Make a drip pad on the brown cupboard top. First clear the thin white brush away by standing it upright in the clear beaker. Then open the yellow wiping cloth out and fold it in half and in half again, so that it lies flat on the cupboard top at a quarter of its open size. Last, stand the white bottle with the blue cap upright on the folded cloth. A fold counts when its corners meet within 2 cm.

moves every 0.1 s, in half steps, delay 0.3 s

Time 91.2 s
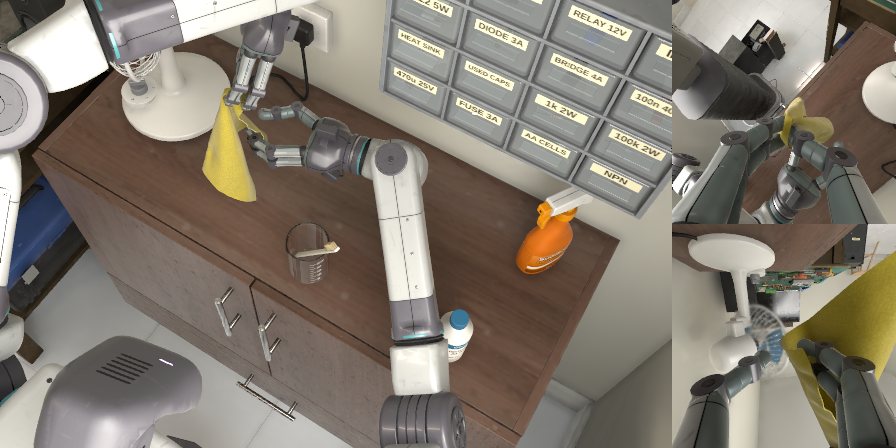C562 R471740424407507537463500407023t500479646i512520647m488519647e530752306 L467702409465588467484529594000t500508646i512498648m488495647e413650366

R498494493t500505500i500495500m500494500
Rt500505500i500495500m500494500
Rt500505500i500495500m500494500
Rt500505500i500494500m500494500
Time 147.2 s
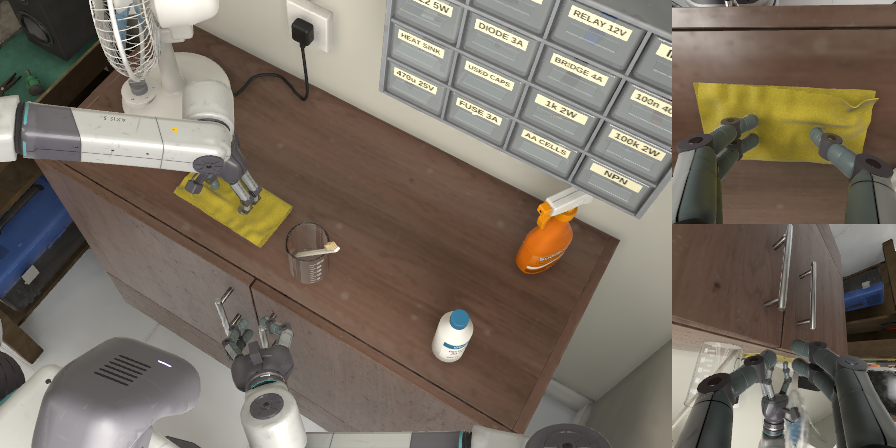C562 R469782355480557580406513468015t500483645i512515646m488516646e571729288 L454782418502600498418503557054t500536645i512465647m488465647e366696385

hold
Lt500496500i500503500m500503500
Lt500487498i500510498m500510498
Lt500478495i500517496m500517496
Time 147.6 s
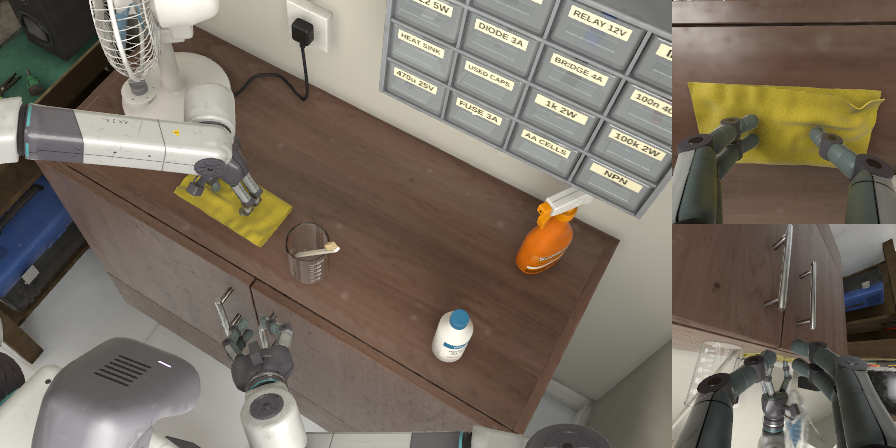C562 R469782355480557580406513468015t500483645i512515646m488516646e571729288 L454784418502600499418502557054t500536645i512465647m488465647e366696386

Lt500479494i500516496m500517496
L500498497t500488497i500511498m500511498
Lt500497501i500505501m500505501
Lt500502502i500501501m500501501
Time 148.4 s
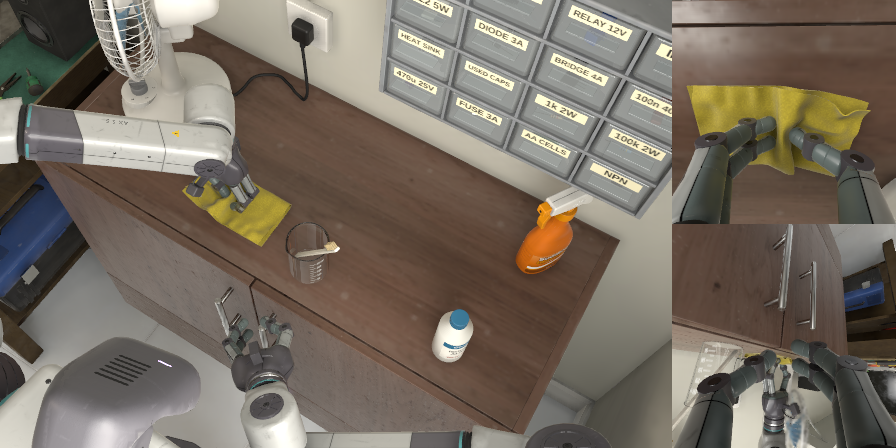C562 R469782355480557580406513468015t500483645i512515646m488516646e571729288 L454784418502600498418503557014t500515642i512484644m488484644e366697386

Lt500509502m500495501
Lt500503501i500500501m500501500
Lt500495499i500504499m500505499
Lt500488497i500509498m500510498
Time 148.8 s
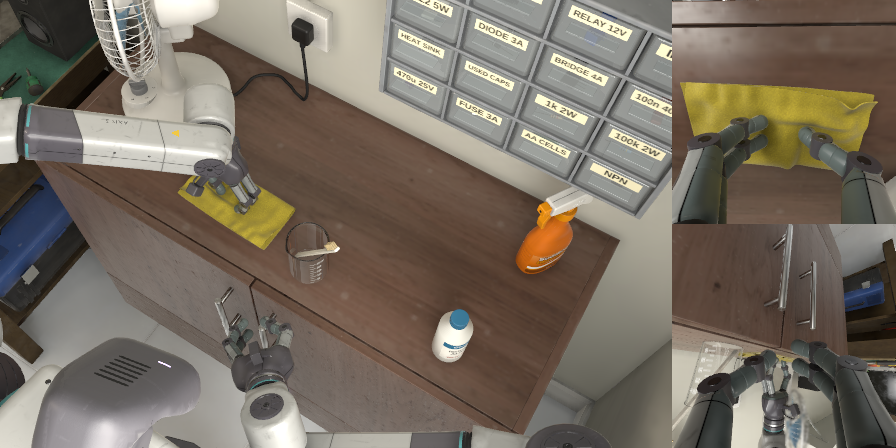C562 R469782355480557580406513468015t500483645i512515646m488516646e571729288 L454784418502600499418502557035t500526645i512474646m488473647e366697386

Lt500482494i500513496m500513496
Lt500478491i500517494m500518494
Lt500486496i500512497m500512497
Lt500494499m500507499
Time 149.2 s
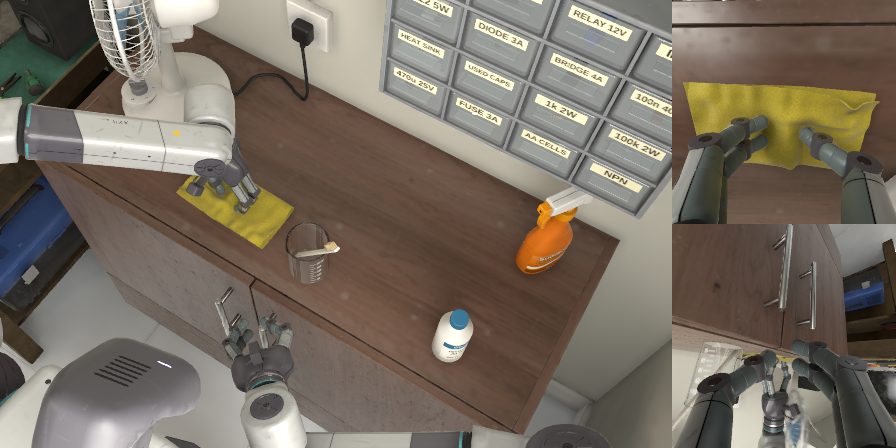C562 R469782355480557580406513468015t500483645i512515646m488516646e571729288 L454784418502600499418502557028t500523644i512477646m488477646e366697386

Lt500501503i500501502m500501502
Lt500503503i500500502m500500501
Lt500504503i500498502m500499501
Lt500504503i500498502m500498502
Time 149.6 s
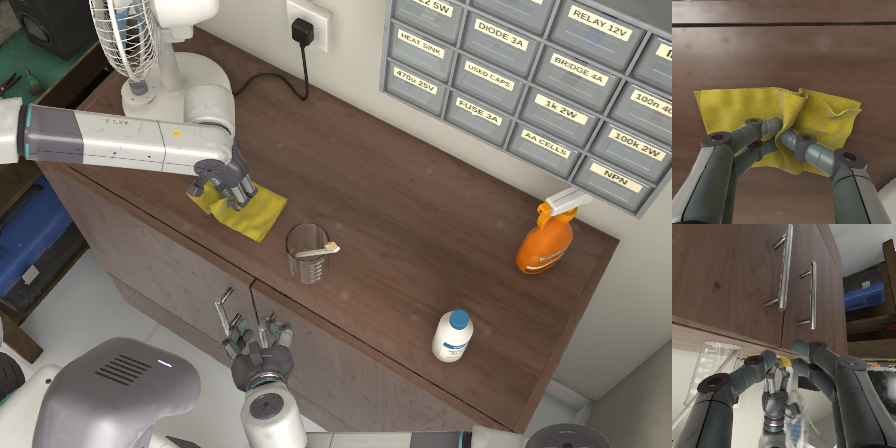C562 R469782355480557580406513468015t500483645i512515646m488516646e571729288 L454784418502600498418503557000t500505639i512491642m488491643e366697386

Lt500504503
Li500498501
Li500499501
Lt500497499i500502499m500502499
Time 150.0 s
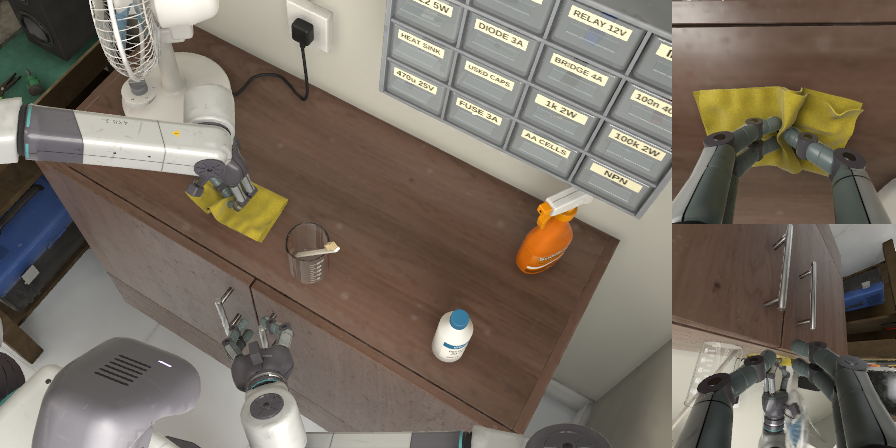C562 R469782355480557580406513468015t500483645i512515646m488516646e571729288 L454784418502600498418503557003t500510643i512489645m488489645e366697386

Lt500495498i500505499m500504499
Lm500504499
hold
Lt500497499i500502499m500503499
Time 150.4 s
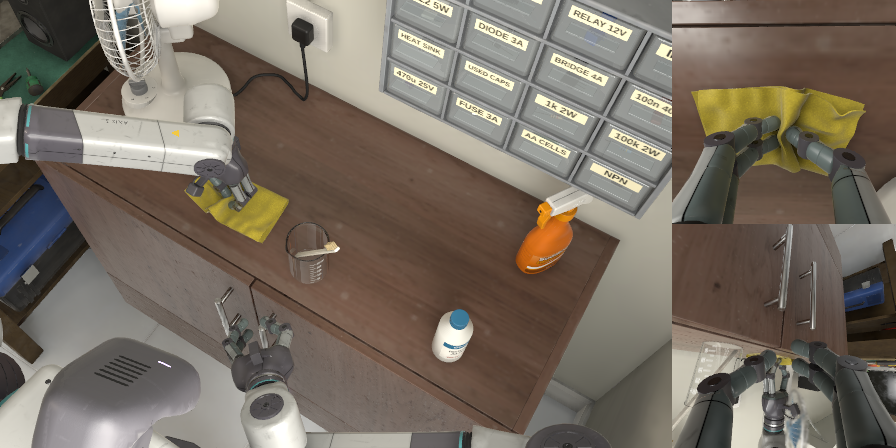C562 R469782355480557580406513468015t500483645i512515646m488516646e571729288 L454784418502600498418503557003t500509643i512489645m488490645e366697386

Li500502499
hold
L500488497
L500472497
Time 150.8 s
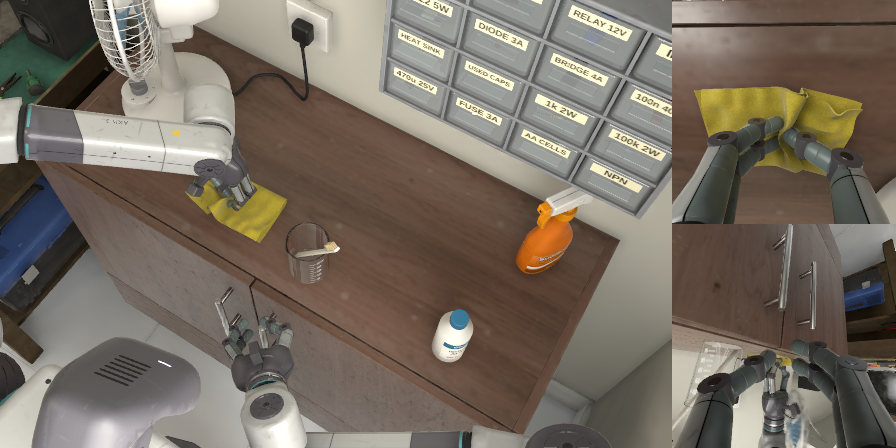C562 R469782355480557580406513468015t500483645i512515646m488516646e571729288 L454784418502600498418503557000t500507643i512492645m488492645e366697386

L500456500
L496446505e504480498
L489434512500500503500
L484420521502500504500
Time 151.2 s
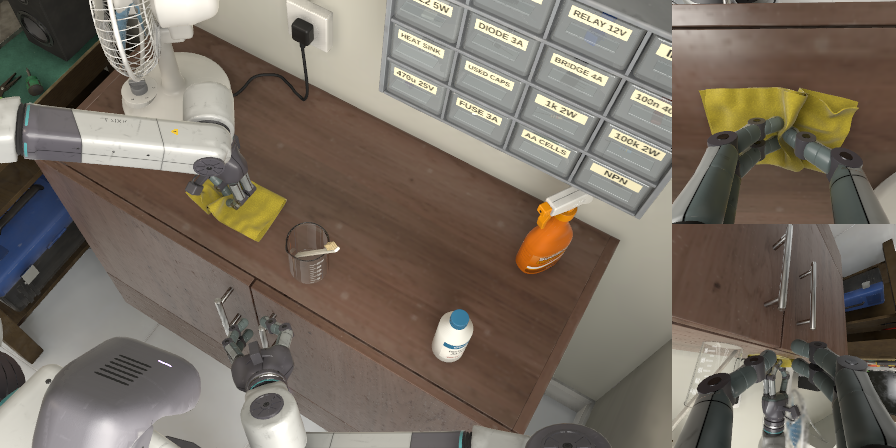C562 R469782355480557580406513468015t500483645i512515646m488516646e571729288 L454781418502600499418503557000t500507643i512492645m488492645e365696385

L478418531
L468428546503500503500
L460452555e500486497
L453476563
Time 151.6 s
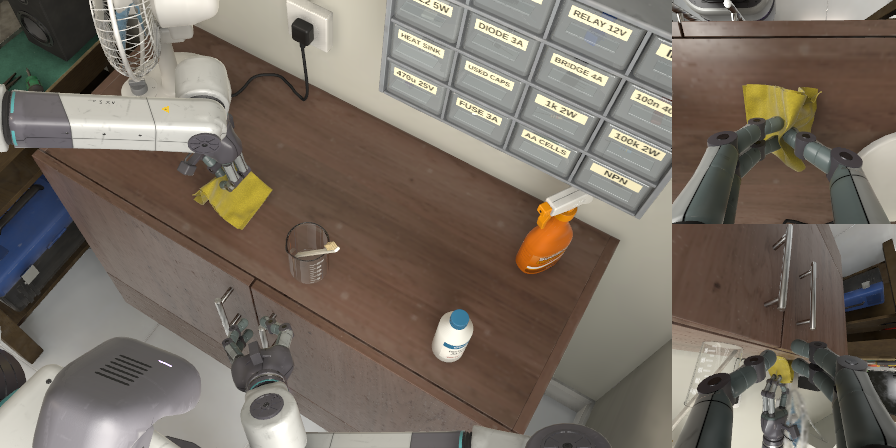C562 R469782355480557580406513468015t500483645i512515646m488516646e571729288 L451767422501600499418501557000t500507643i512492645m488492645e363691383

L457492558
L468498543
L482498524
L492498506
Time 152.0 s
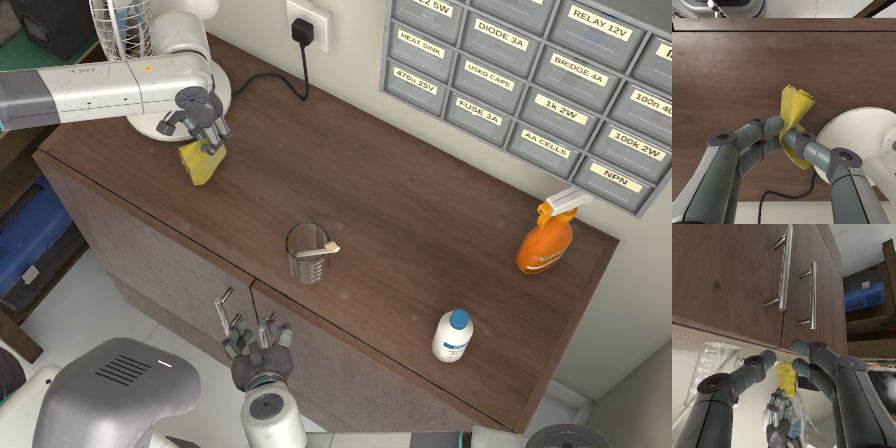C562 R469782355480557580406513468015t500483645i512515646m488516646e571729288 L442759434500600500418500557000t500507643i512492645m488492645e361690382

L498496499
hold
hold
hold
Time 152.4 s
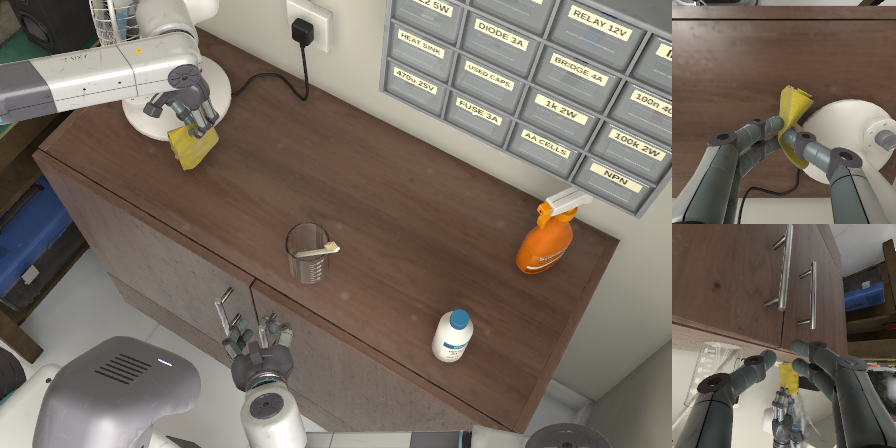C562 R469782355480557580406513468015t500483645i512515646m488516646e571729288 L439759439500600500418500557000t500507643i512492645m488492645e361691382

hold
hold
hold
hold
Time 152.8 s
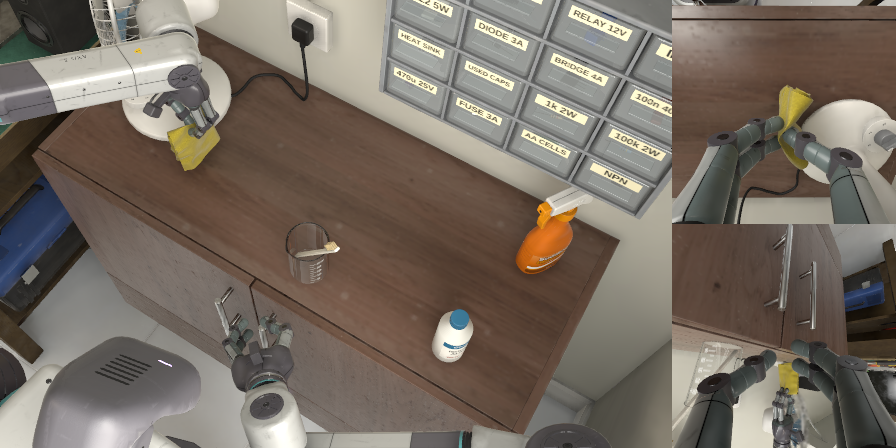C562 R469782355480557580406513468015t500483645i512515646m488516646e571729288 L439759439500600500418500557000t500507643i512492645m488492645e361691382

hold
L509510489505500507500
L520524483509500514500
L532538475514500523500
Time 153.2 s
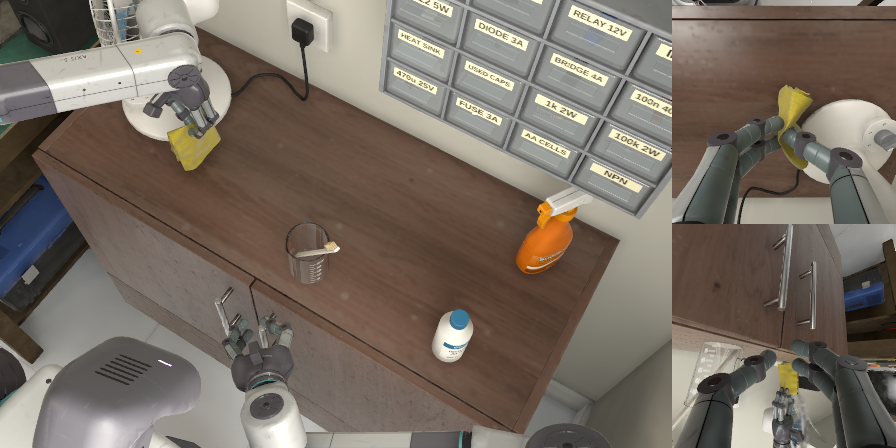C562 R469782355480557580406513468015t500483645i512515646m488516646e571729288 L439759439500600500418500557000t500507643i512492645m488492645e361691382

L541540472517500526500e564492521
L546544466520500528500e577490522
L547542464520500528500
L546540463519500527500
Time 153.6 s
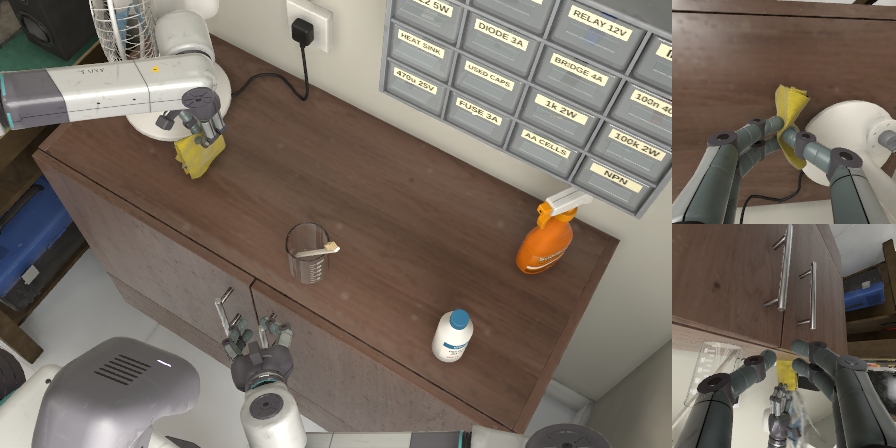C562 R469782355480557580406513468015t500483645i512515646m488516646e571729288 L443766436488599507419486556000t500507643i512492645m488492645e369690385

L547534464519500524500
L542528467517500520500
L538522472512502516500
L535520472509500514500e572504502
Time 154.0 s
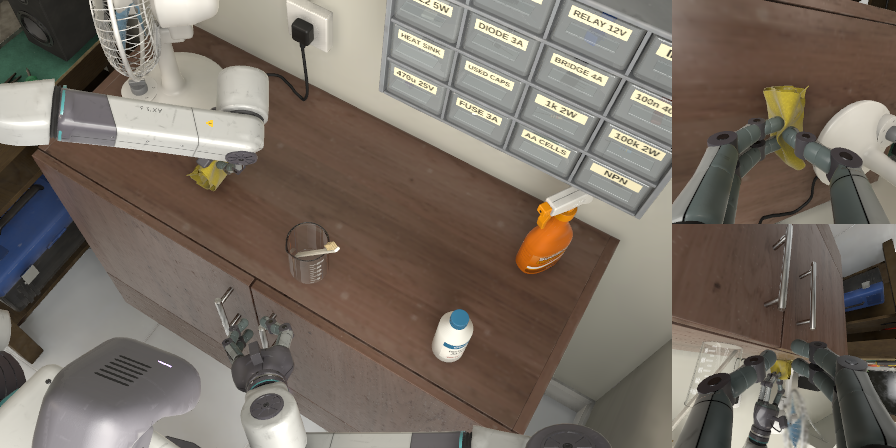C562 R469782355480557580406513468015t500483645i512515646m488516646e571729288 L452775430469593521424463553000t500507643i512492645m488492645e385690389

L534518474509500514500e572504499
L532514475509500514500e565510498
L527512478508500509500
L516506488505500507500
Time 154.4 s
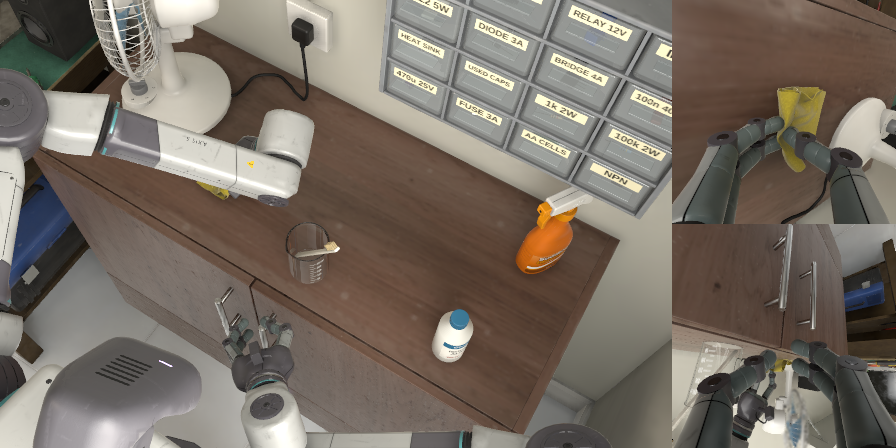C562 R469782355480557580406513468015t500483645i512515646m488516646e571729288 L460780424458586529429449549000t500507643i512492644m488492645e400690389

hold
L500498497
hold
hold
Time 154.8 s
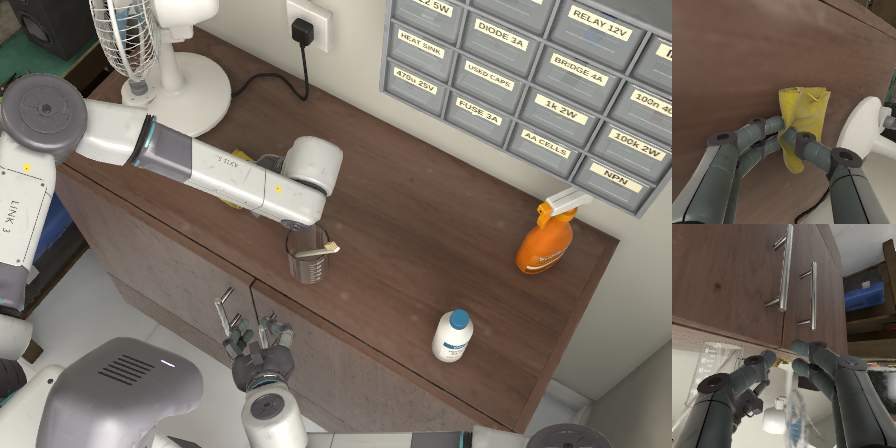C562 R469782355480557580406513468015t500483645i512515646m488516646e571729288 L465782421452582533433442547000t500507643i512492644m488492645e407692389

hold
L490474502
L482452505
L477436509
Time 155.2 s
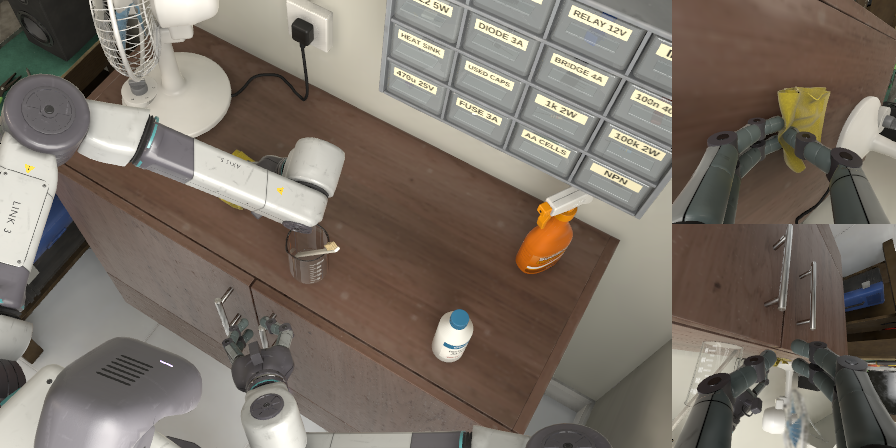C562 R469782355480557580406513468015t500483645i512515646m488516646e571729288 L465783421452582532433442547000t500507643i512492644m488492645e407692389

L470436511e467470495
L459436517e460470494
L446438525e447474494
L440444530e444482494
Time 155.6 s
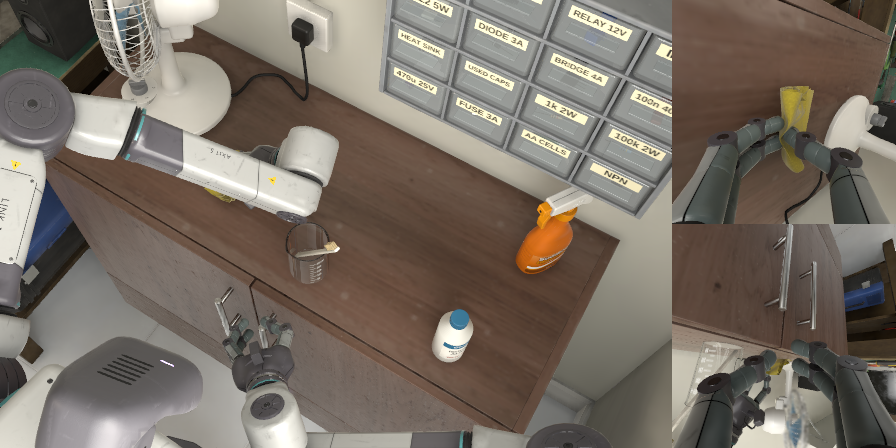C562 R469782355480557580406513468015t500483645i512515646m488516646e571729288 L461773423453582533433442547000t500507643i512492644m488492645e400687389

L438452531e443486493
L437462530e446492492
R500498497 L435478529e450502494
L437488530e451502492
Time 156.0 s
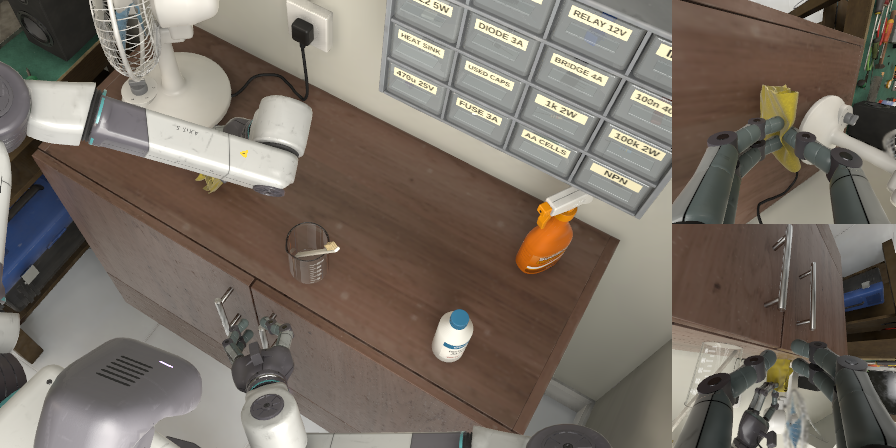C562 R469782355480557580406513468015t500483645i512515646m488516646e571729288 L450762428453582532433443547000t500507643i512492644m488492645e387682387

L438496528
L446496525
L459496517
L477496509
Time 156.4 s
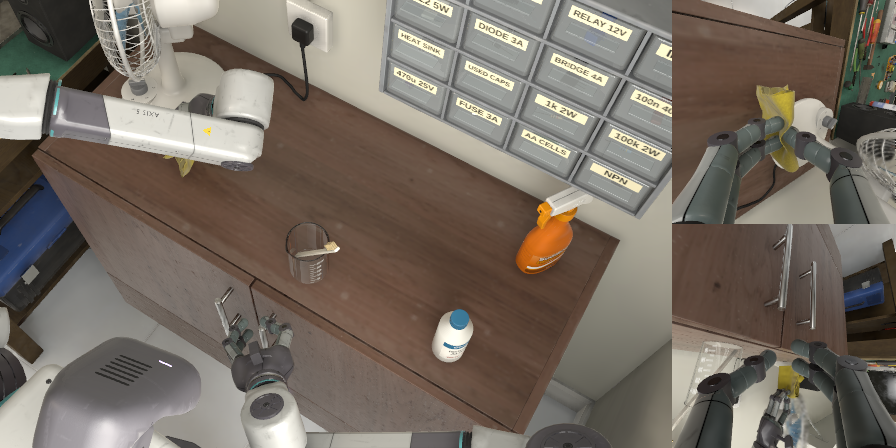C562 R469782355480557580406513468015t500483645i512515646m488516646e571729288 L437758435453582532433443547000t500507643i512492644m488492645e376682385

hold
hold
hold
hold
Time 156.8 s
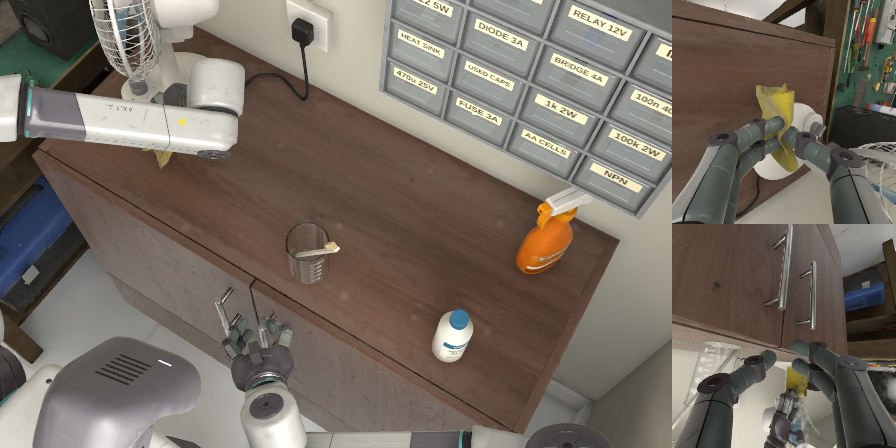C562 R469782355480557580406513468015t500483645i512515646m488516646e571729288 L430758439453582532433443547000t500507643i512492644m488492645e371683384

hold
hold
hold
hold
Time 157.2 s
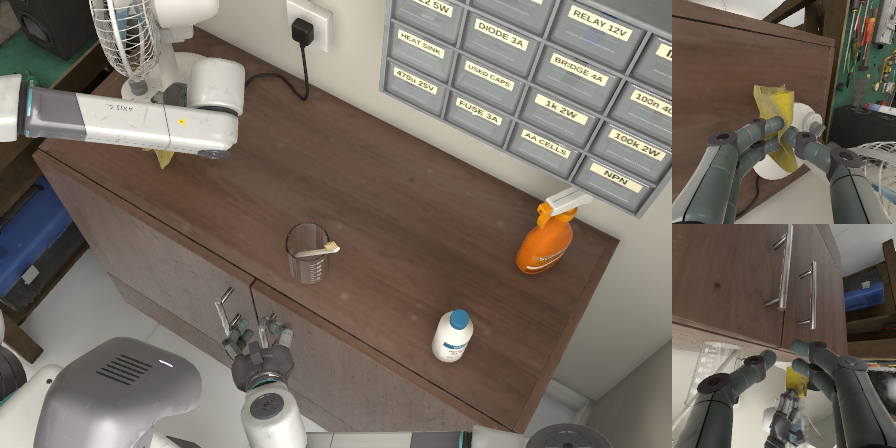C562 R469782355480557580406513468015t500483645i512515646m488516646e571729288 L430758439452582532433442547000t500507643i512492644m488492645e371683384

hold
hold
hold
hold
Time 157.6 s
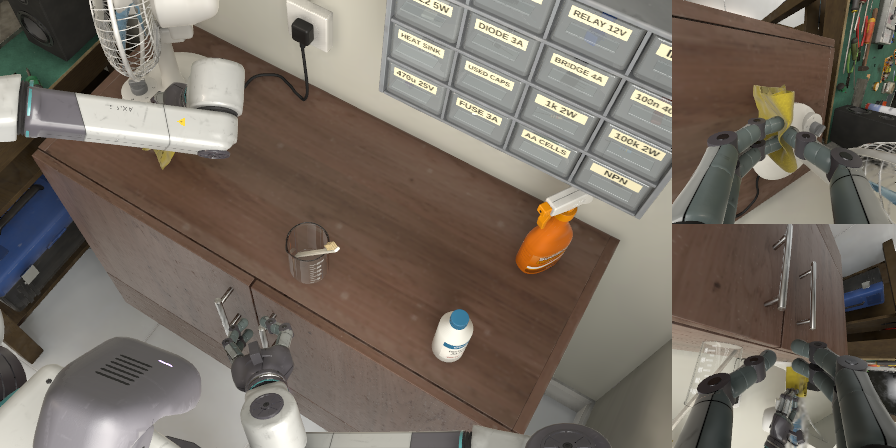C562 R469782355480557580406513468015t500483645i512515646m488516646e571729288 L430758439452582532433442547000t500507643i512492644m488492645e371683384

hold
hold
hold
hold
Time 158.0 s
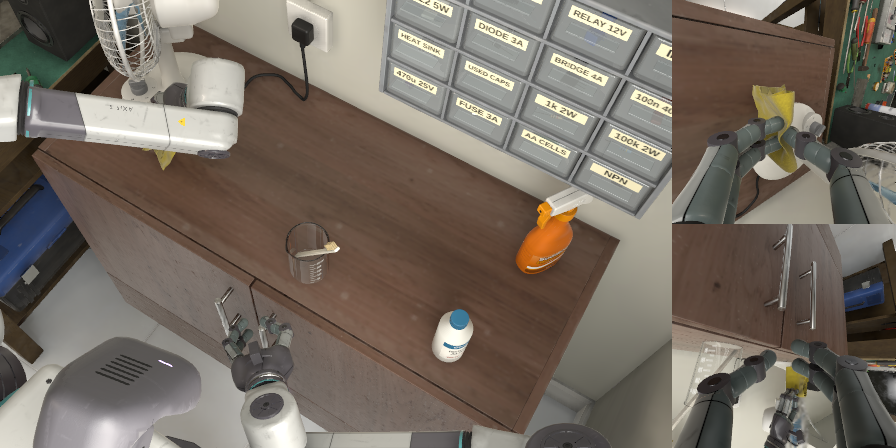C562 R469782355480557580406513468015t500483645i512515646m488516646e571729288 L430758439452582532433442547000t500507643i512492644m488492645e371683384

hold
L513510488
L527524478
L540528469
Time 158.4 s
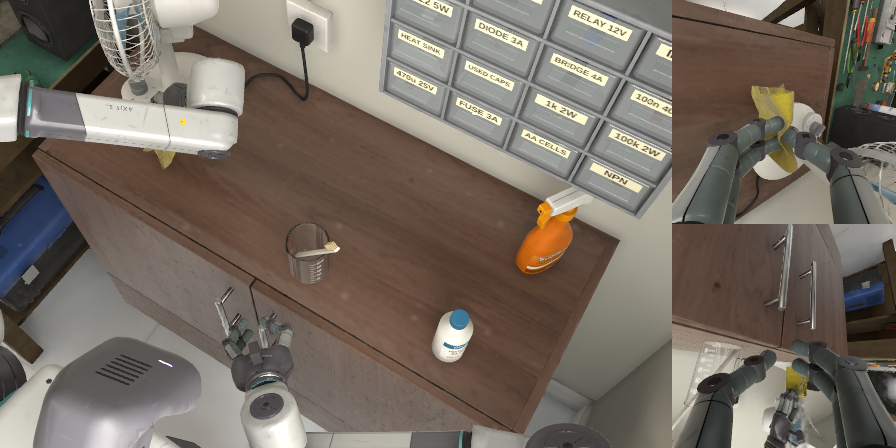C562 R469782355480557580406513468015t500483645i512515646m488516646e571729288 L430758439452582532433442547000t500507643i512492644m488492645e371683384

L548524463e548504512
L551524462e552500511
L551526462
L548534463
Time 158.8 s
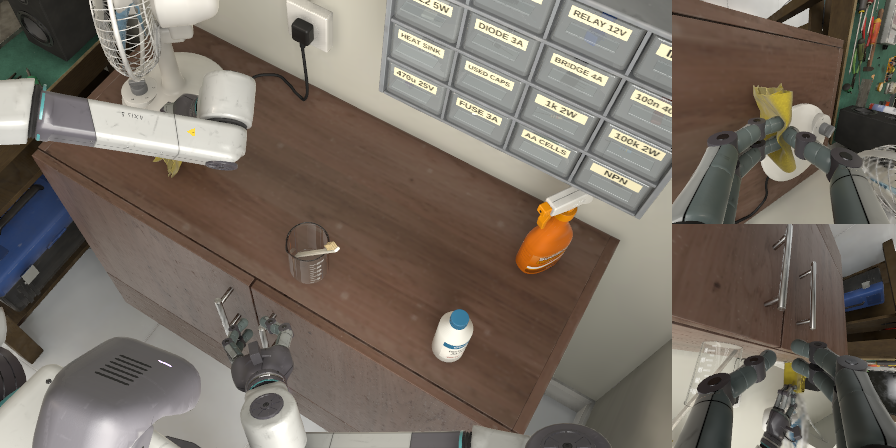C562 R469782355480557580406513468015t500483645i512515646m488516646e571729288 L436763434452582532433442547000t500507643i512492644m488492645e378684386

L546534466
L542538467
L540536469
L536534473e547512504
